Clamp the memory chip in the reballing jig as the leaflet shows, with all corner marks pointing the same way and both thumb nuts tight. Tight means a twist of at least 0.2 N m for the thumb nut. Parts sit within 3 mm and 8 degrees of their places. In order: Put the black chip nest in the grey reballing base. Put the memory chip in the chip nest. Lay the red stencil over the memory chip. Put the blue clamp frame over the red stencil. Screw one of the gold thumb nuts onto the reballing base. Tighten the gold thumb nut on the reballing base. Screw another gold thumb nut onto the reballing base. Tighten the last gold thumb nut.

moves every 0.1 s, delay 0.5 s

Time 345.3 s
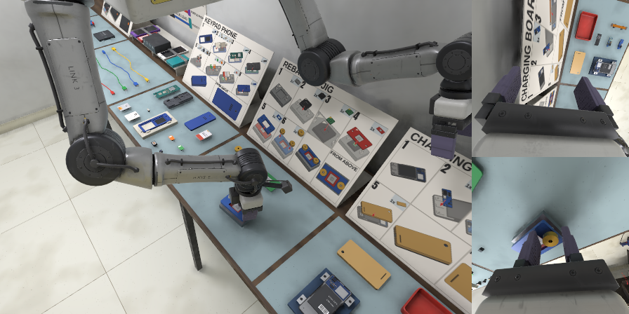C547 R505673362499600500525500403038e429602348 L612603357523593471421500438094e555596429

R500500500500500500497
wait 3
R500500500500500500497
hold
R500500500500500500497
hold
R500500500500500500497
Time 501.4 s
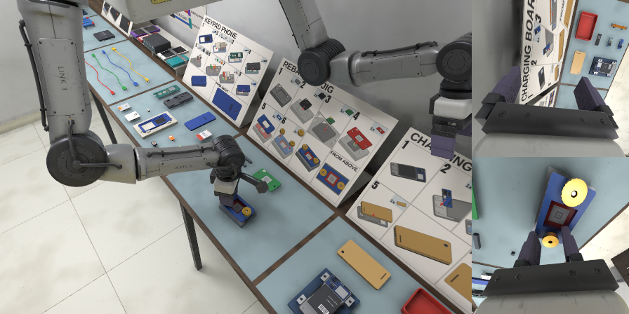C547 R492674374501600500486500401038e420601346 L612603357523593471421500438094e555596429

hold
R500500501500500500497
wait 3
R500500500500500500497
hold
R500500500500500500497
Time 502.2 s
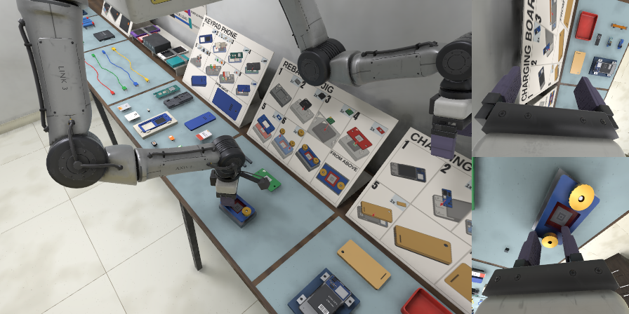C547 R492674374501600500487500401038e420601346 L612603357523593471421500438094e555596429

hold
R500500499500500500497
hold
R500500500500500500497
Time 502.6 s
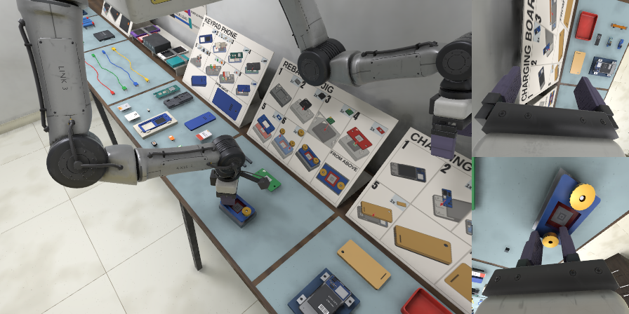C547 R492674374501600500487500401032e420601346 L612603357523593471421500438094e555596429

hold
R500500500500500500497
hold
hold
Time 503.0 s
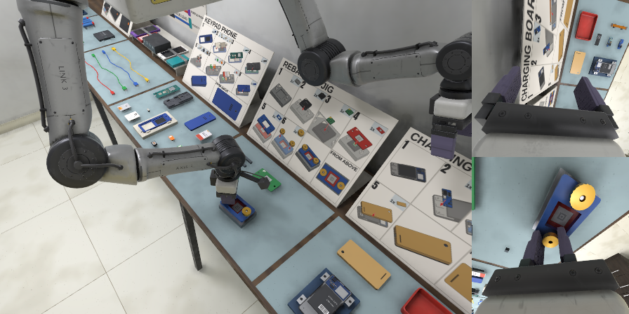C547 R492674374501600500487500401026e420601346 L612603357523593471421500438094e555596429

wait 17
R500500500500503500500
R500500500500509500500
R500500500500514500500
R500500500500516500500
R500500500500516500500
R500500500500516500500
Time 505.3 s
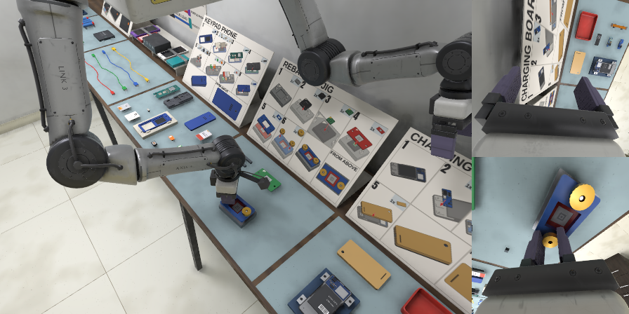C547 R492674374501600500486500401024e420601346 L612603357523593471421500438094e555596429

R500500500500516500500
R500500500500516500500
R500500500501517500500
R500500500501517500500
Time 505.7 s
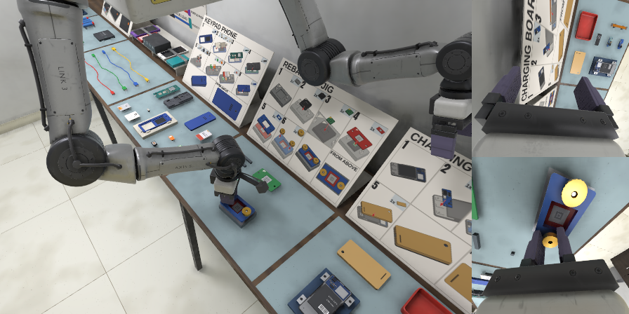C547 R492674374501600500466500406024e418602349 L612603357523593471421500438094e555596429

R500500500500516500500
R500500500500516500500
R500500500500516500500
R500500500500516500500
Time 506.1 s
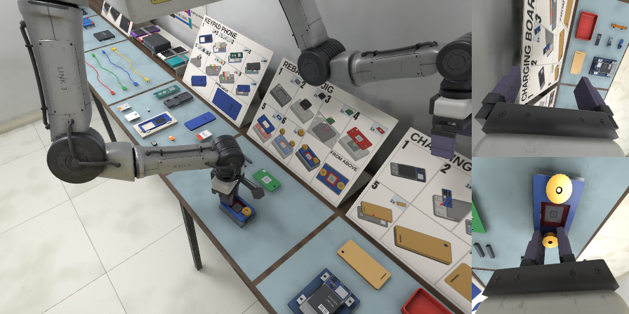C547 R492674374501600499448500415024e417604353 L612603357523593471421500438094e555596429

R500500500500516500500
R500500500501516500500
R500500500501516500500
R500500500500517500500
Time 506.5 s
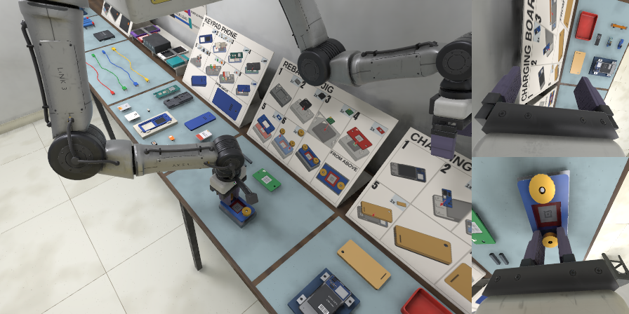C547 R492674374501600500429500429024e415606357 L612603357523593471421500438094e555596429

R500500500500514500500
R500500500500508500500
hold
hold
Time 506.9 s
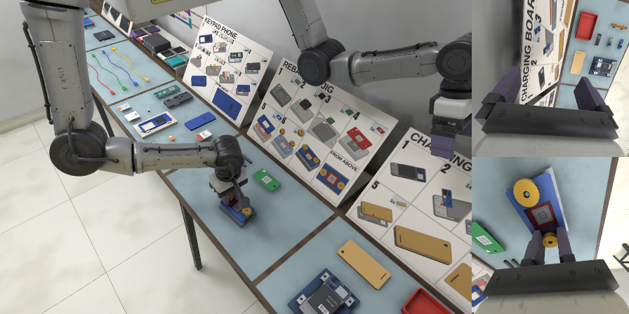C547 R492674374501600500415501447024e414607361 L612603357523593471421500438094e555596429

R500500500500501500500
R500500500500513500500
R500500500500528500500
R500500500501538500500
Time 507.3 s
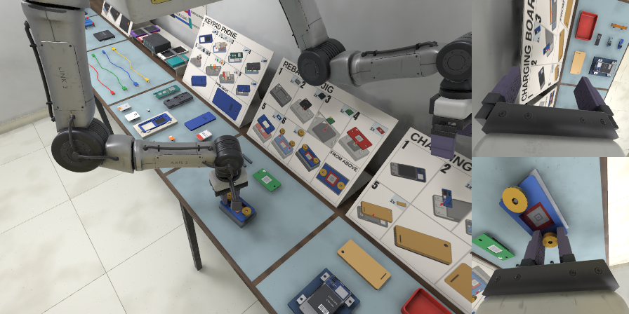C547 R492674374501600500408501462024e413608363 L612603357523593471421500438094e555596429

R500500500501541499500
R500500500500541499500
R500500500500541500500
R500500500501541500500
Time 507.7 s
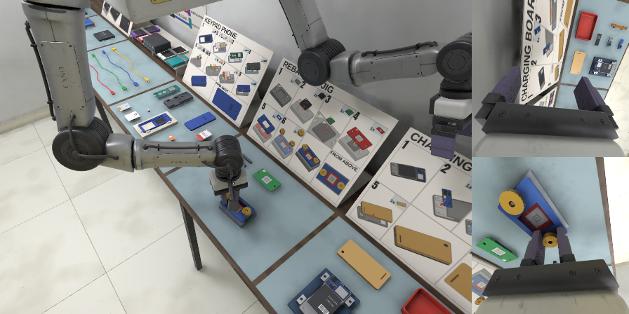C547 R492674374501600500402501479024e413609367 L612603357523593471421500438094e555596429

R501500500501541500500
R500500499500541500500
R500500499500541500500
R500500499500541500500
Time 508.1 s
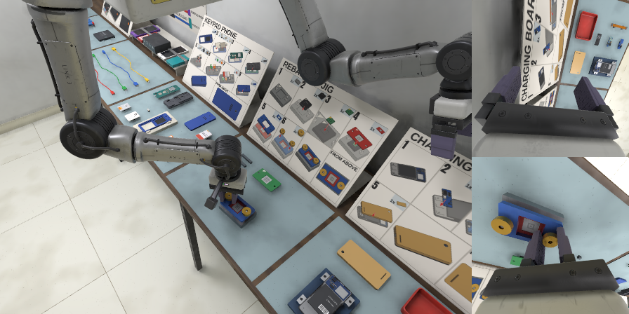C547 R492674374501600500407501536024e412612380 L612603357523593471421500438094e555596429

R500500499500539499500
R500500499500527500500
R500500499500512500500
hold
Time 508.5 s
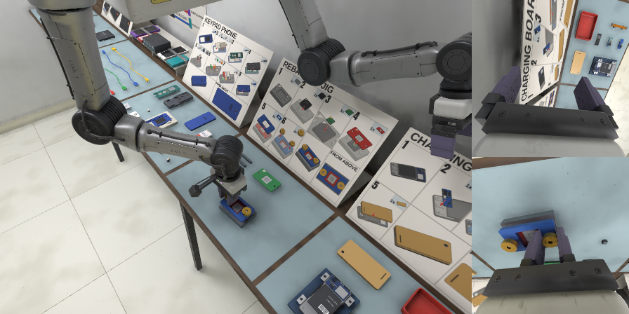C547 R492674374501600500443501582024e414613394 L612603358523593471421500438094e555596429

hold
R500500500500500500514
hold
hold
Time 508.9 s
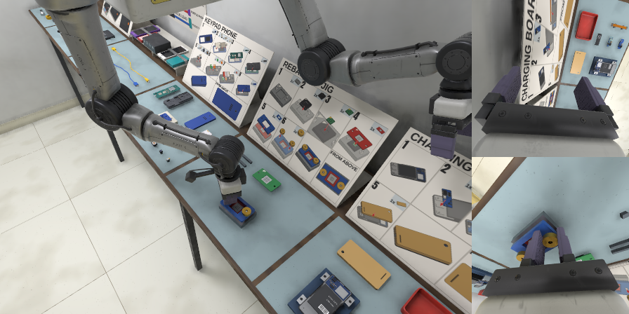C547 R492674374501600500478500598024e417613403 L612603358523593471421500438094e555596429

hold
hold
R500500500
hold
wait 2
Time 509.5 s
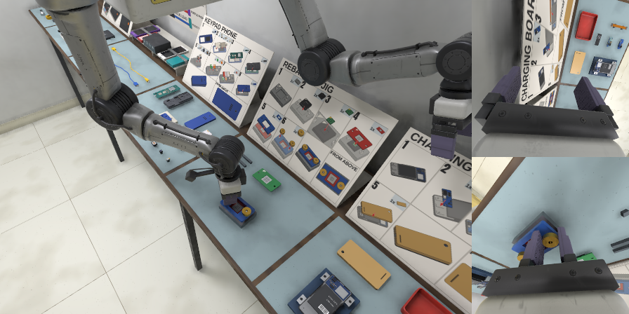C547 R492674374501600500479501598036e417613404 L612603357523593471421500438094e555596429

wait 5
R500500500500495500500
R500500500500483500500
R500500500500473500500
R500500500500468500500
R500500500499467500500
R500500500499467500500
R500500500500468500500
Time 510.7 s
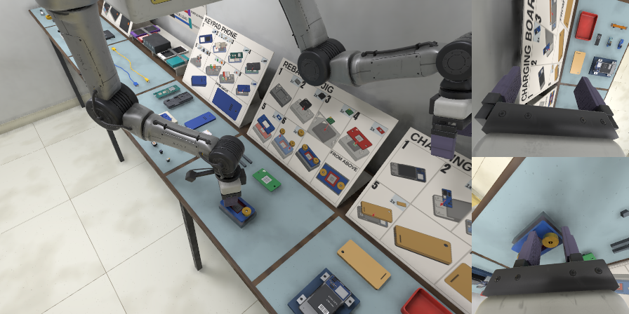C547 R492674374501600500474501596038e416613402 L612603357523593471421500438094e555596429

R500500499500468500500
R500500499500467500500
R500500500500467500500
R500500501500468500500
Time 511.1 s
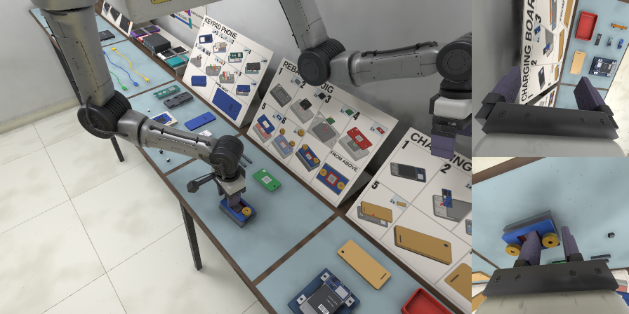C547 R492674374501600499434501575038e413613392 L612603357523593471421500438094e555596429

R500500500500468500500
R501500500500468500500
R501500500500468500500
R500500500500468500500
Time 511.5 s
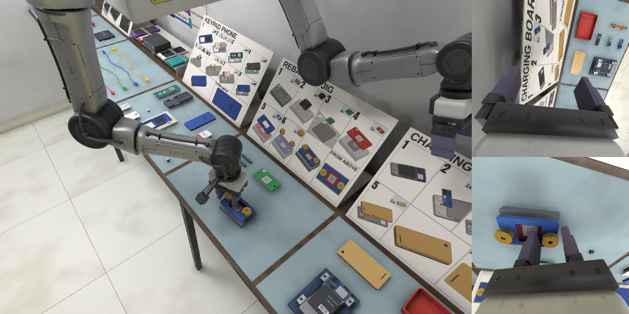C547 R492674374501600500407501537038e412612383 L612603357523593471421500438094e555596429

R500500501500467500500
R500499500500467500500
R500500500499468500500
R500500500500468500500
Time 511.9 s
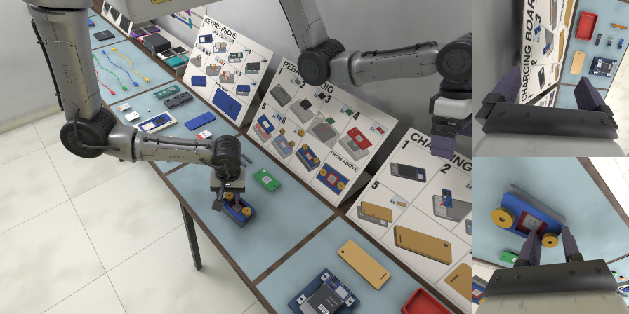C547 R493674374501600500401501487038e412611374 L612603357523593471421500438094e555596429

R500500500500468500500
R501499499500467500500
R501500500499467500500
R500500500499468500500
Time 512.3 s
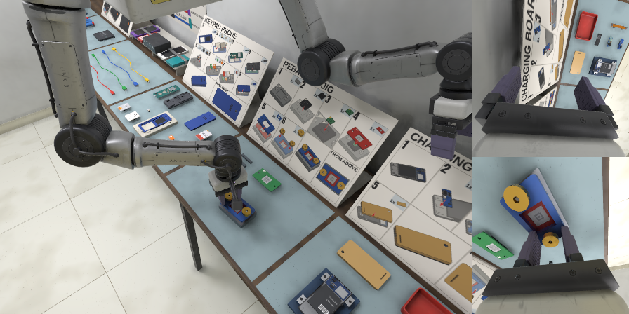C547 R493674374501600500415501448038e413609366 L612603357523593471421500438094e555596429

R500500500500468501500
R500500499500468501500
R500500500500468500500
R499500500500468500500
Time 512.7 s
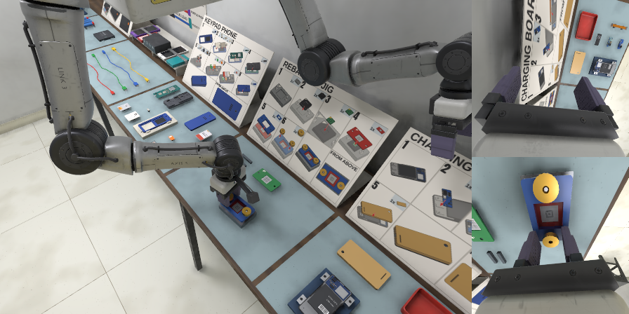C547 R493674374502600500447501415038e415606358 L612603357523593471421500438094e555596429

R499500501500472500500
R500500500500484500500
hold
hold
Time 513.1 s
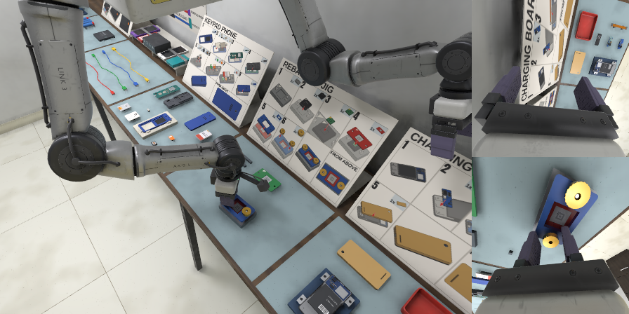C547 R493674374501600500490500400038e417603351 L612603357523593471421500438094e555596429

hold
R500500500500500500500
hold
hold
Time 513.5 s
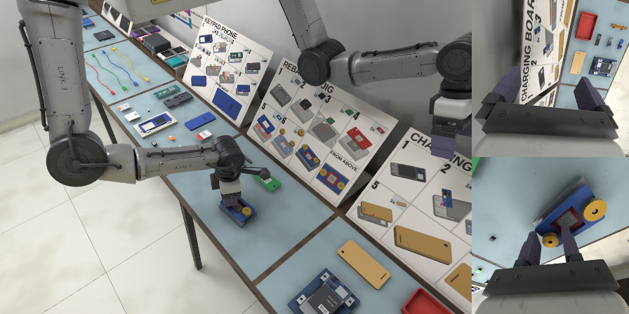C547 R492674374501600500522500402038e419601347 L612603357523593471421500438094e555596429

R500500500500500500497
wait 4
R500500500500500500497
hold
R500500500500500500497
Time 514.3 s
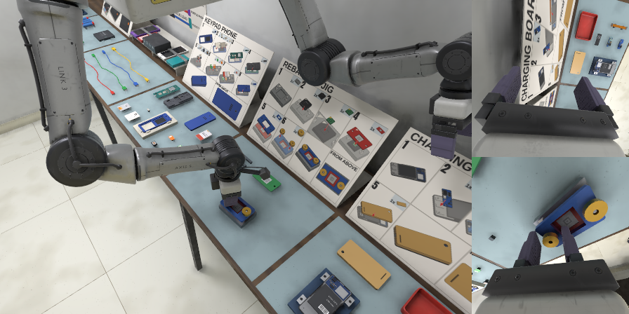C547 R492674374501600500522500402038e419601347 L612603357523593471421500438094e555596429

hold
R500500500500500500497
hold
R500500500500500500497
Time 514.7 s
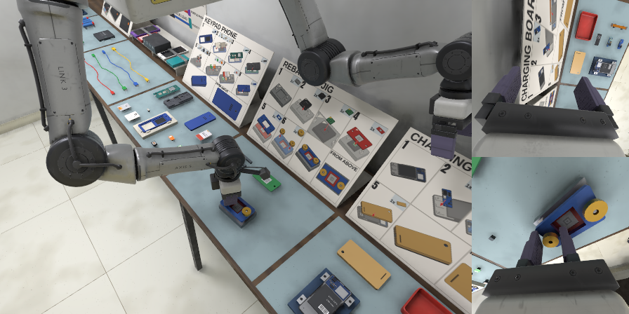C547 R492674374501600500522500402032e419601347 L612603357523593471421500438094e555596429

hold
R500500500500500500497
hold
hold
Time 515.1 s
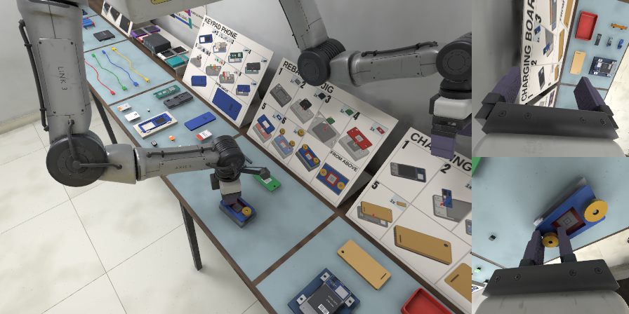C547 R492674374501600500522500402025e419601347 L612603357523593471421500438094e555596429

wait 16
R500500500500506500500
R500500500500522500500
R500500500500535500500
R500500500500541500500
R500500500501542500500
R500500500501542500500
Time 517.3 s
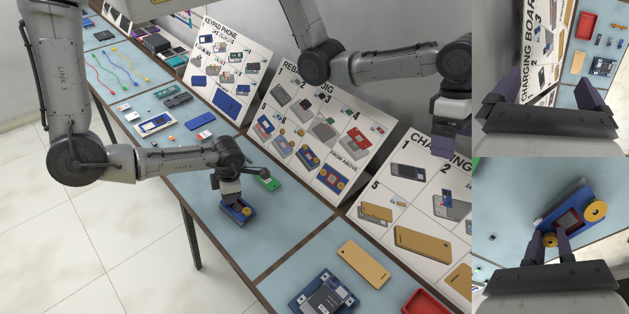C547 R492674374501600500519500402024e419602348 L612603357523593471421500438094e555596429

R500500500501542500500
R501500500501542499500
R501500500500542500500
R501500500500542500500
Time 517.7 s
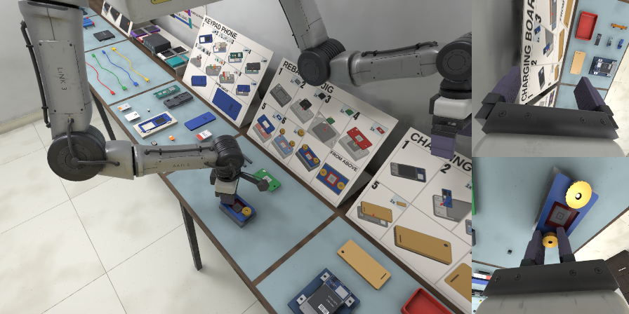C547 R492674374501600500459500409024e415606356 L612603357523593471421500438094e555596429

R500500499501542499500
R500500499501542499500
R500500499501542500500
R500500499500542500500
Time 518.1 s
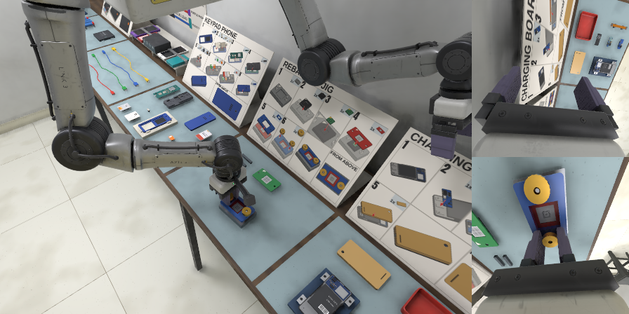C547 R492674374501600499415500448024e413609368 L612603357523593471421500438094e555596429

R501500499500542500500
R501500499500542500500
R500500499500542499500
R500499499500542499500
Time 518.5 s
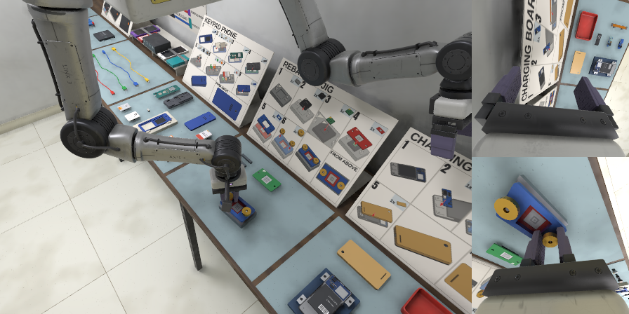C547 R492674374501600500400501498024e412612380 L612603358523593471421500438094e555596429

R500499499501542500500
R500499500501542500500
R500500500500541500500
R500500500500535500500
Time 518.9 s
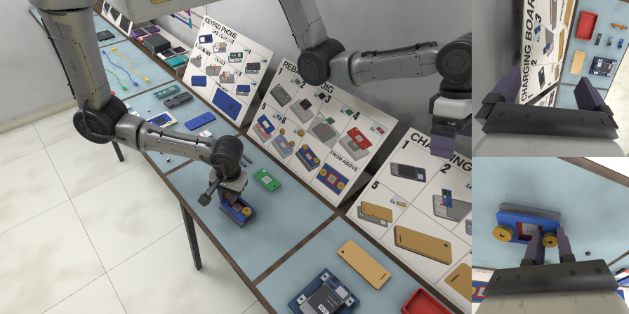C547 R492674374501600500420501561024e414613395 L612603358523593471421500438094e555596429

R500500500500520500500
hold
hold
R500500500500500500514
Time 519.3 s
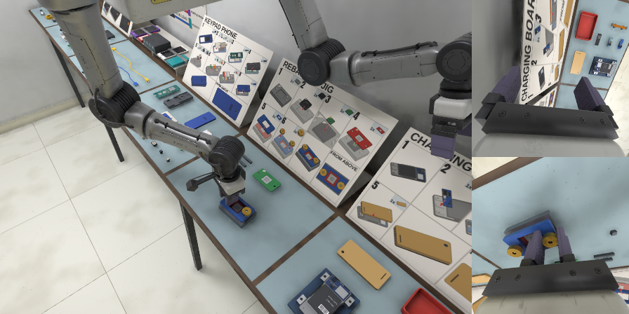C547 R492674374501600500461501592024e420612409 L612603357523593471421500438094e555596429

hold
hold
hold
hold
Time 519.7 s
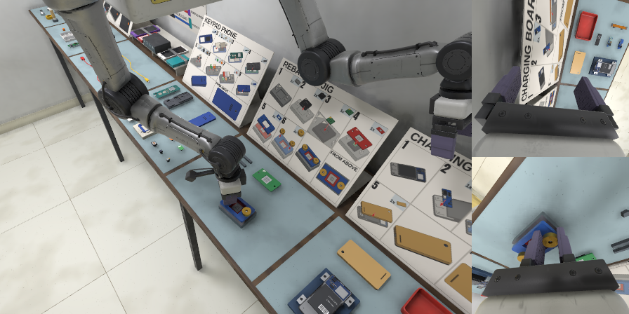C547 R492674374501600500479501598024e422611413 L612603357523593471421500438094e555596429

R500500500
hold
hold
hold
hold
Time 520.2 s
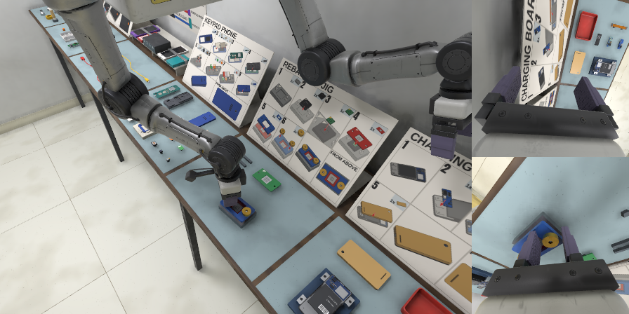C547 R492674374501600500479501598038e422611413 L612603357523593471421500438094e555596429

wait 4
R500500500500495500500
R500500500500483500500
R500500500500473500500
R500500499499468500500
R500500500499467500500
R500500500500467500500
R500500500500468500500
R500500500500468500500
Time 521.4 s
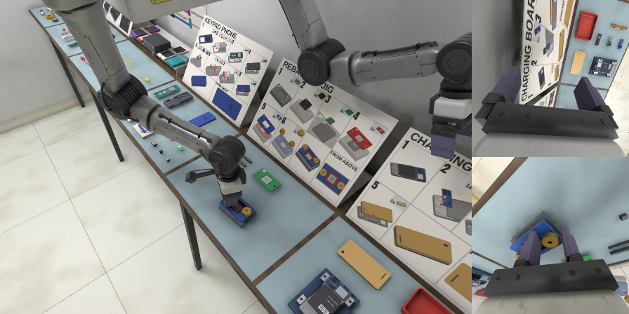C547 R492674374501600500464501593038e420612409 L612603357523593471421500438094e555596429

R500500500500468500500
R500500500500467500500
R500500500500468500500
R500500500500468500500
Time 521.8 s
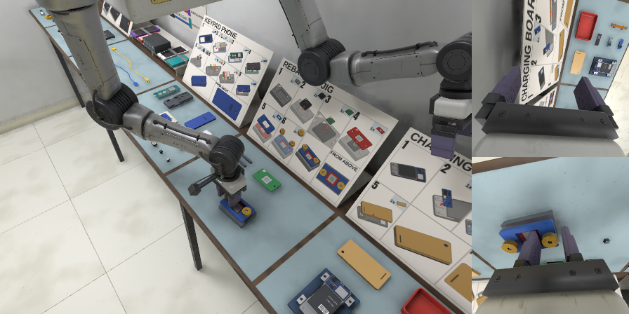C547 R492674374501600499426501567038e416613400 L612603357523593471421500438094e555596429

R500500500500468500500
R500500500500467500500
R500500500499468500500
R500500500499468500500
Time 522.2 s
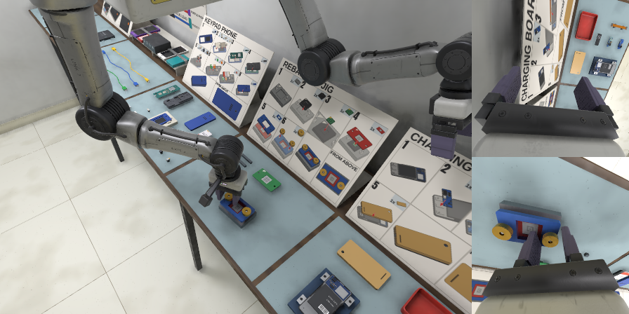C547 R492674374501600499404502527038e413613390 L612603357523593471421500438094e555596429

R500500500500468500500
R500500499500467500500
R500500499500467500500
R500500500500468500500
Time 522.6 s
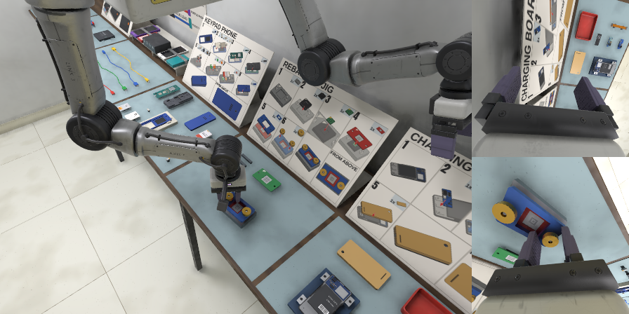C547 R492674374501600500402501480038e412612381 L612603357523593471421500438094e555596429

R501500500500468500500
R501500500500468500500
R500500500500468501500
R499500500499468501500
